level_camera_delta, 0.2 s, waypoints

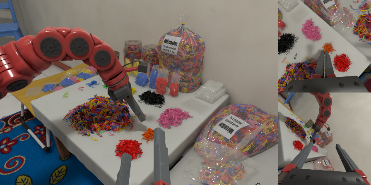R 3 259 244, 7 -7 100, 64 -76 -9, 80. L 4 371 484, 44 89 7, 12 2 -99, 2. Camera 440, 0 51 86, 100 1 0

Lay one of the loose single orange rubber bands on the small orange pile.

R500500500 L519528485498495497501
